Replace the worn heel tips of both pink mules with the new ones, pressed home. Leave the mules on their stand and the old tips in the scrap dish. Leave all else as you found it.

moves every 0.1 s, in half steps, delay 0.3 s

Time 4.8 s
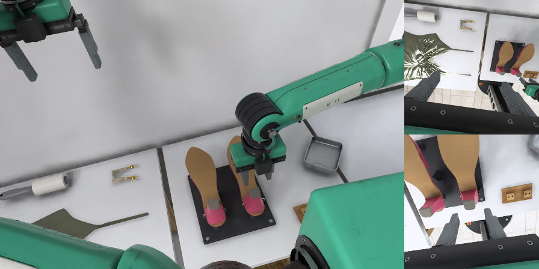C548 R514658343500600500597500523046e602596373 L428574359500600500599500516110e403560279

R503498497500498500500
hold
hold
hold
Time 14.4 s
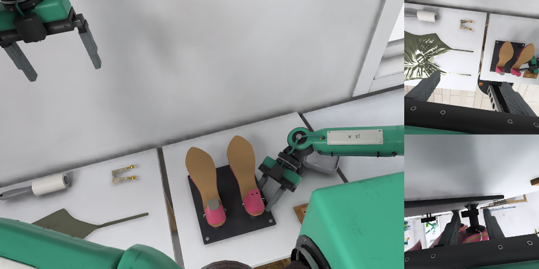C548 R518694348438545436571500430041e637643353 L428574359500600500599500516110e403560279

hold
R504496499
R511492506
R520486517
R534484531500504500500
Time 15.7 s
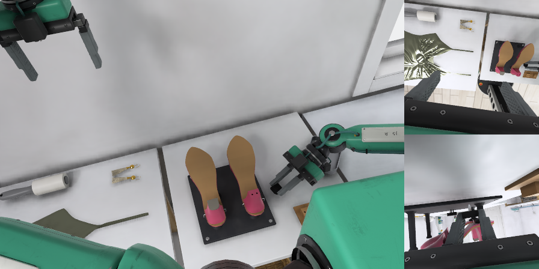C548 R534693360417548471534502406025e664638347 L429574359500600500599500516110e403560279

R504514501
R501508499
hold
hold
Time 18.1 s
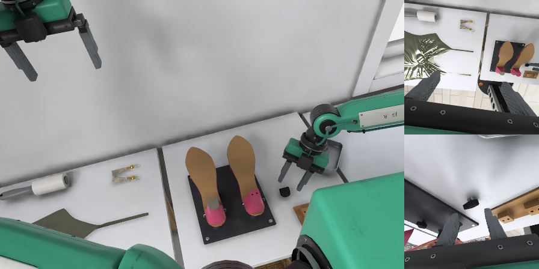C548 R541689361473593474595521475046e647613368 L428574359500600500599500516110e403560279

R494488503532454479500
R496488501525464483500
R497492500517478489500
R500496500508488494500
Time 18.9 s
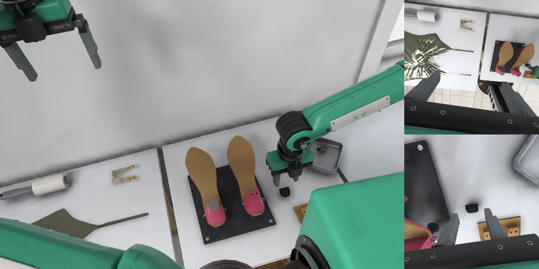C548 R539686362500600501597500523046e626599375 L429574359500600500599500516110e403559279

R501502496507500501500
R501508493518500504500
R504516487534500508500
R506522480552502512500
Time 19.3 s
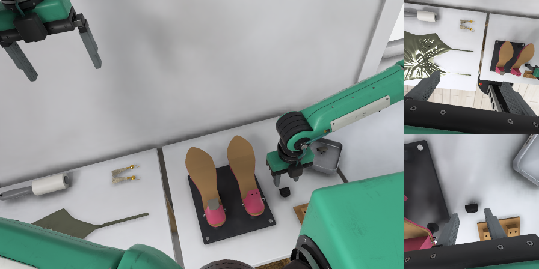C548 R539687361500600502597500523046e625599375 L428574359500600500599500516110e403559279

R507522476559502514500
R506518477557500514500
R503518489540500511500
R500526503521500507500
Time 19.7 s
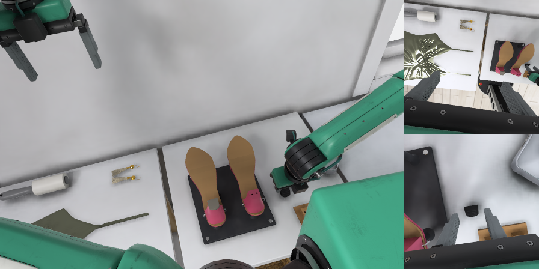C548 R540692357491591541597500522046e621603374 L428574359500600500599500516110e403560279

R499528513510500501500
R499522513
R500512508501500501500
hold
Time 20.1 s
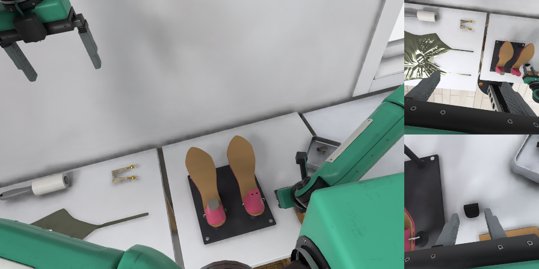C548 R539697358488583554597500523046e617609372 L429574359500600500599500516110e403559279

R501500499500500500460
R501498499500500500460
R501498499500500500460
R501498499500500500490
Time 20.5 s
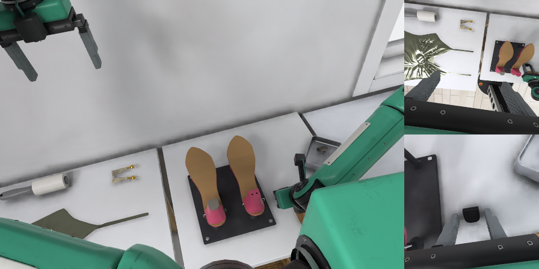C548 R539698359487583554597500522031e617610372 L429574359500600500599500516110e403559279

R501492499500500500490
R503480497500500500490
R504466496
R503452494
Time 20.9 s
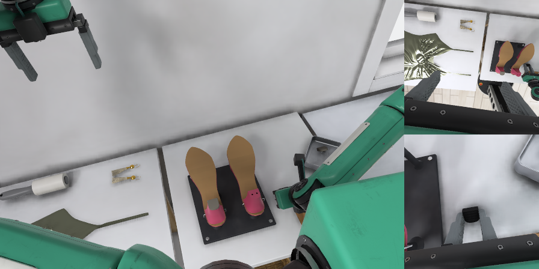C548 R539697359488583554597500522027e617610372 L428574359500600500599500516110e403559279

R503454494
R501466496
R501482499
R501492499
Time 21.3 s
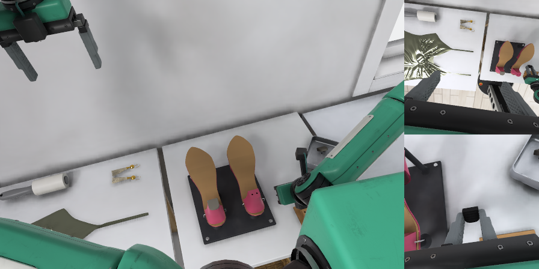C548 R539689358487583554597500523027e618605373 L428574359500600500599500516110e403559279

hold
hold
hold
R501484496497500500500
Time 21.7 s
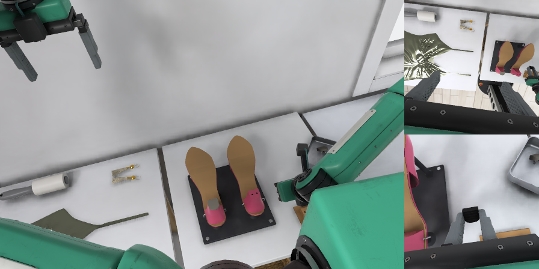C548 R539687358488583554597500522027e618603374 L428574359500600500599500516110e403559279

R500468494493500499500
R487444490479500496500
R472424483463500492500
R456414476452500489500e490452507
R445418468448500488500e475468503
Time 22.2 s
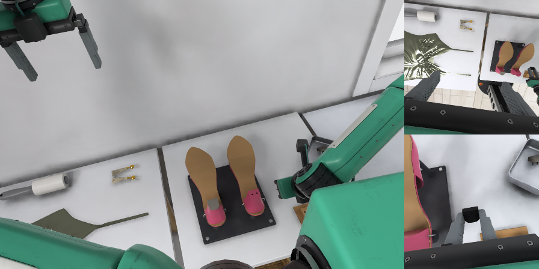C548 R538681357489587548597500523027e619599375 L429574359500600500599500516110e403559279

R433434462448498488500
R426452461452498489500
R435470466462500493500
R452482475473500496500
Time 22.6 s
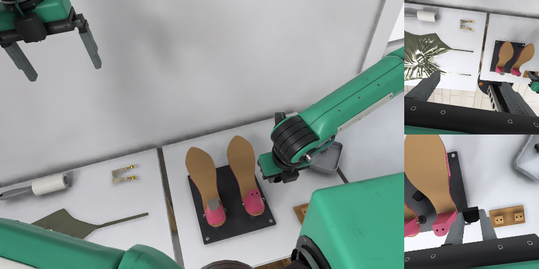C548 R524663350499600508597500523027e613591376 L428574359500600500599500516110e403560279

R474498483486500497500 L506496497
R490508490493500499500
R499508496
hold
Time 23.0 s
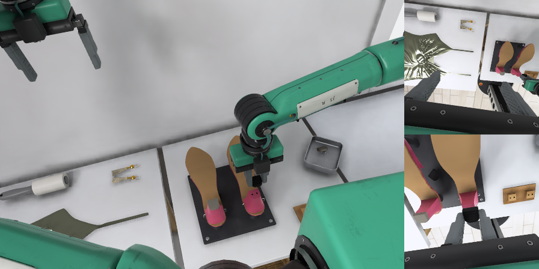C548 R515661346502600490597500523027e603593374 L428574359500600500599500516110e403559279

hold
hold
R504508493
R506516486
R504518487
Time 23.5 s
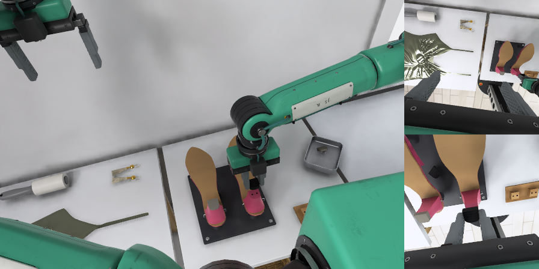C548 R514662346502599490597500523027e603595374 L429574359500600500599500516110e403559279

R503516491
R503516494
R503514497
R501512499
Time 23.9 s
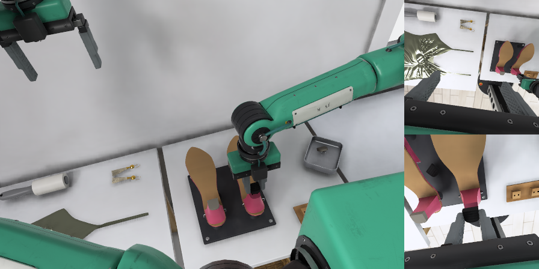C548 R515665343502599490597500523027e602597373 L429574359500600500599500516110e403559279

R503514497
R503514497
hold
hold
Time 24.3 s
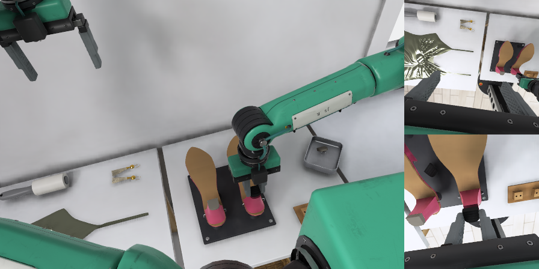C548 R515667343502599490597500523027e602598373 L429574359500600500599500516110e403559279

hold
R503512497
R503520497
R503524497
R503524497
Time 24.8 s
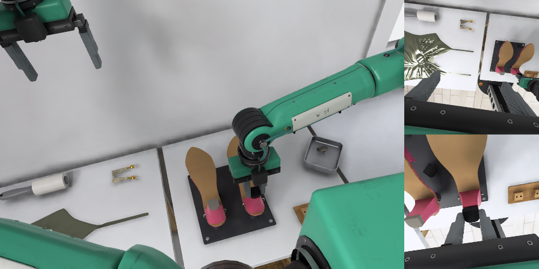C548 R515668343502599490597500523027e602598373 L429574359500600500599500516110e403560279

hold
hold
hold
R503508497
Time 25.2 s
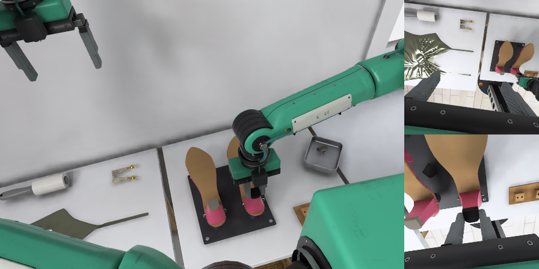C548 R515669343502599490597500523027e602599373 L429574358500600500599500516110e403559279

R504498496
R504496496
hold
hold
hold
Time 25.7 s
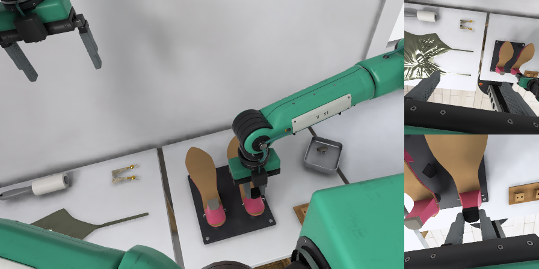C548 R515669343502599490597500523027e602599373 L428575359500600500599500516110e403560279

R504496496500498500519
hold
hold
hold
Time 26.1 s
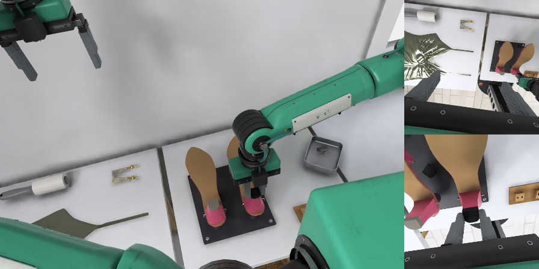C548 R515669343502600490597500523027e602599373 L428574359500600500599500516110e403559279

R500496500
R499486499
R494474497
R476468493503500500500
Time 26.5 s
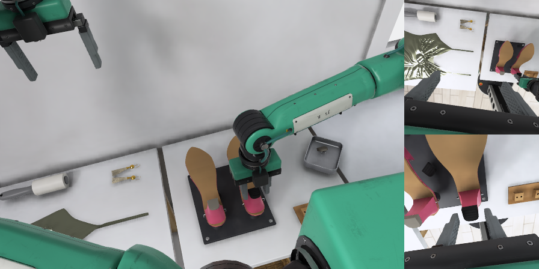C548 R515669343502599490597500524046e602598373 L429574359500600500599500516110e403559279

R453468488506502500500
R429476481509502503500
R416482476510500504500
R421484478509500503500
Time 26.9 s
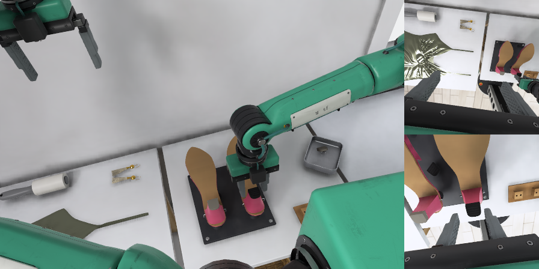C548 R509663342502600492597500523046e596595372 L429574359500600500599500516110e403559279

R435486483509500503500
R456490488
R474494492503500503500
R489496497
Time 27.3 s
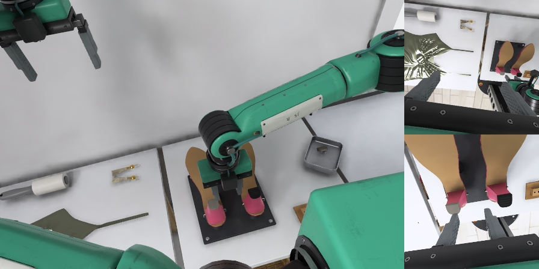C548 R494660338501600498597500523046e580593367 L428574359500600500599500516110e403559279

hold
hold
hold
R503514500
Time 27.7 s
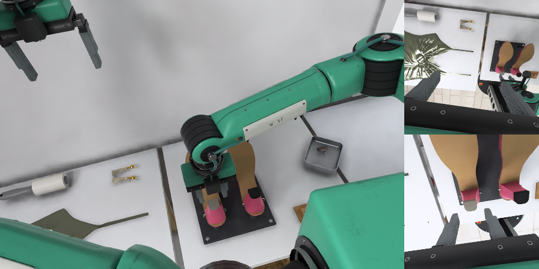C548 R488659337500600500597500523046e577592365 L429574359500600500599500516110e403559279

R503530500
R501538499501500499500
R501538499
R501530499
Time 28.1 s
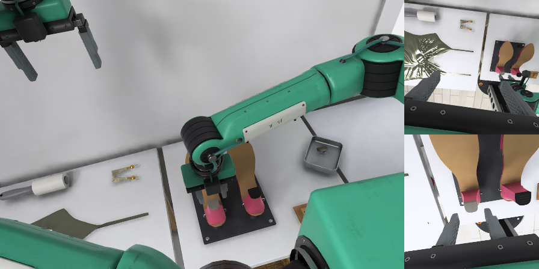C548 R488663337500600500597500523046e577594365 L429574359500600500599500516110e403559279

R503520500
R503508500
hold
hold
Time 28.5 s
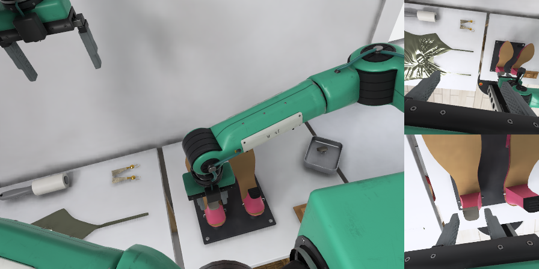C548 R488670338501600500597499523046e576597364 L428574359500600500599500516110e403559279

R501498499501500501460
R501498499501500501460
R503498497500500500463
hold
R503492497
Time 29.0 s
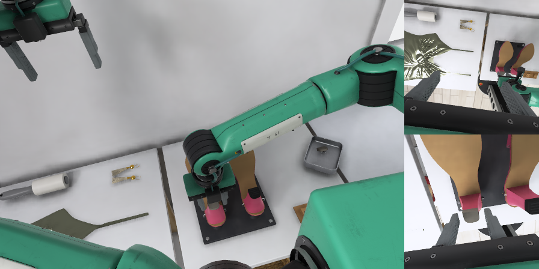C548 R488670338500600501597500523028e576597364 L428574359500600500599500516110e403559279

R504482499
R504464499
R501448499
R504446499
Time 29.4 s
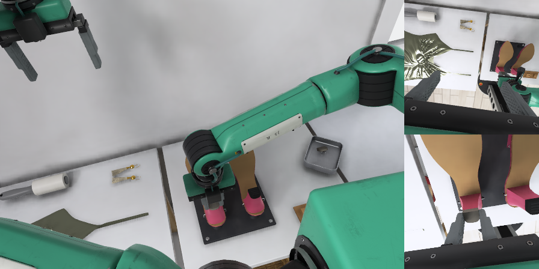C548 R488669338500600500597500523027e576597364 L428575359500600500599500516110e403559279

R503462497
R503478500
R500490500
hold
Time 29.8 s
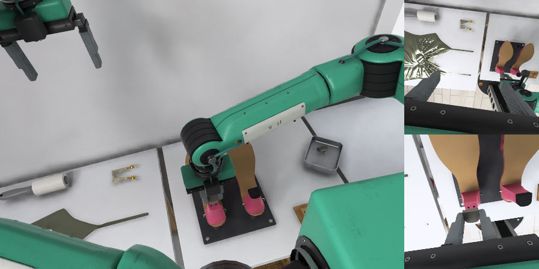C548 R488659337500600501597500523027e576592365 L429574359500600500599500516110e403559279

hold
hold
R517498506
R534498517500502500500
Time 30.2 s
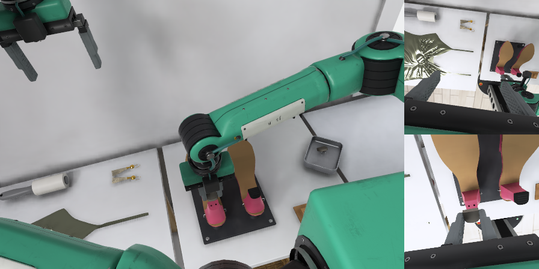C548 R488658338500600500597500523027e576591365 L428574359500600500599500516110e403559279

R562500536499504501500
R588500550500506500500
R605500559500506500500
R609500557500506500500
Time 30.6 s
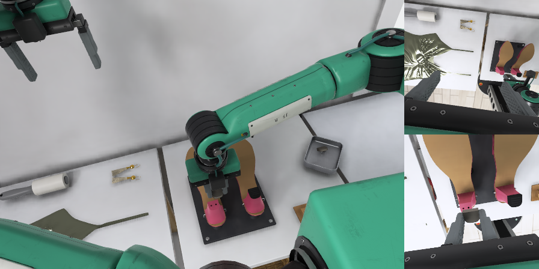C548 R497659343500600500598500521027e584591368 L428574359500600500599500516110e403559279

R609502557499508499500
R609502557499508499500
R609504557499508499500
R611506559501508499500
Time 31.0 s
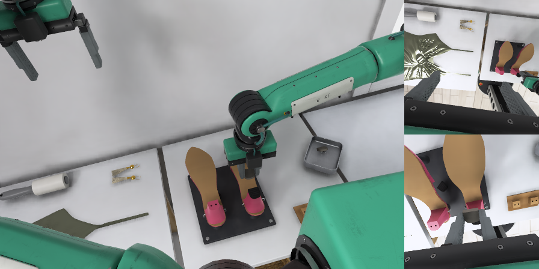C548 R521659357499600500599501516027e608589375 L429574359500600500599500516110e403559279

R606516557501506499500
R606526557500506500500
R602540556500508500500
R599552553500508500500
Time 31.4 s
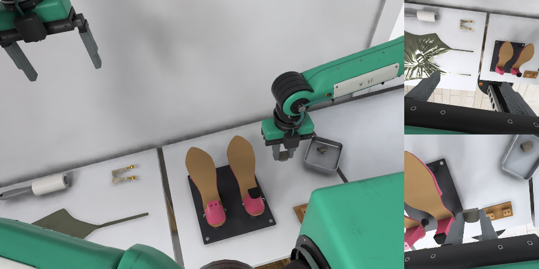C548 R541661368500600500599500512027e632589376 L429574359500600500599500516110e403560279

R592560549500508500500
R588566545501506499500
R572576535501506499500
R550580527
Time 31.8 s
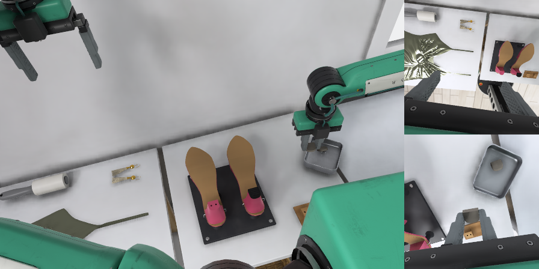C548 R564674381500600500600500505027e652593371 L429574359500600500599500516110e403560279

R527576515
R509564503
R501546499
R501528499
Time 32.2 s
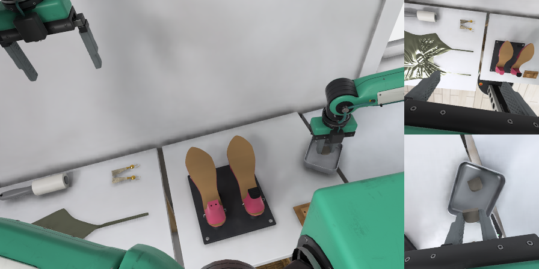C548 R574691386500600500600500503027e658601368 L429574359500600500599500516110e403560279

R503512497
hold
hold
hold
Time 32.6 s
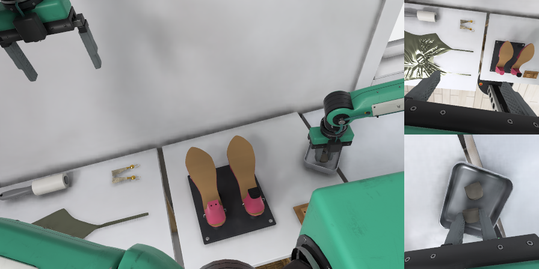C548 R574696386500600500600500503027e657604367 L429574359500600500599500516110e403560279

R501498499500500500515 L510514496496494496460
R501498499500500500509 L516534493490486487460
L520564491481474479460
R501496499 L527590490473464470461
R501480499 L531608488469458463500
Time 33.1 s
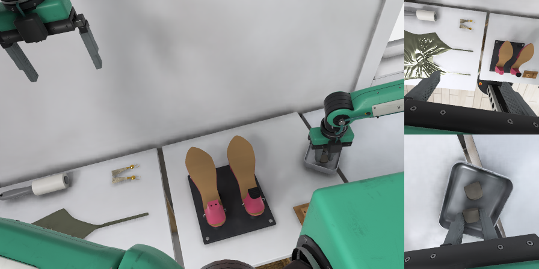C548 R574696386500600500600500503038e657604367 L430577358503600498598498519095e403561278

R503458500 L535614487467454459500e493538490
R503432500 L538614487466454461500e494536492
R504412499 L541610490466454461500e496538496
R503390500 L540610494469454461500e497540497
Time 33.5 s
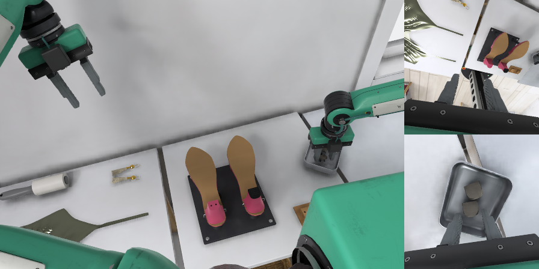C548 R574692386500600500600500503036e658602367 L436601356533592480584481552046e401569277

R501376501 L538612496467452459500e497540497
R500384500 L535610498466452461500
R501406499 L534610497469454463500
R503438497 L538612498472458466500
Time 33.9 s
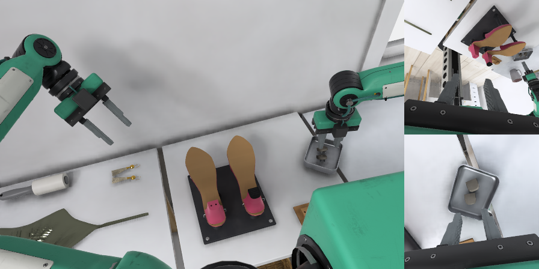C548 R574673386500600501600500503036e662591368 L443622355562574476558477578046e400578275

R501460499 L542610497476462470500
R501482499 L548608500481468476500
L551608503486474483500
L554608502489478489500e514570520
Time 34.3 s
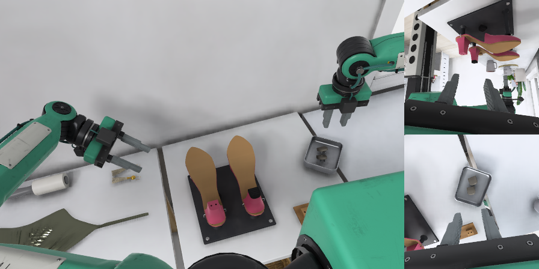C548 R574655386500600500600500503036e664583368 L451647355586549485524487596046e401587276

L558608501493482493500e518588510
L561600498496484496500e523590503
L562584500496486496500e524582501
L564562501497488497500e523570497
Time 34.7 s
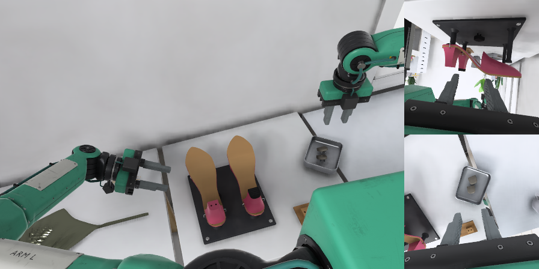C548 R574654387500600500600500503036e664583368 L462671356593537497504497600046e404602279

L558542504500490500500e520556494
L545522505e513538496
L531512503500496500500e510526499
L516502501
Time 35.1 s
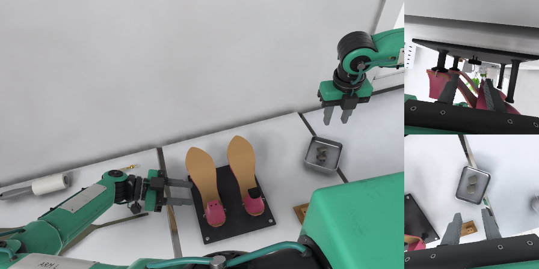C548 R573654387500600500600500503036e663583368 L476689356594534506494500600046e408617278

hold
hold
hold
hold
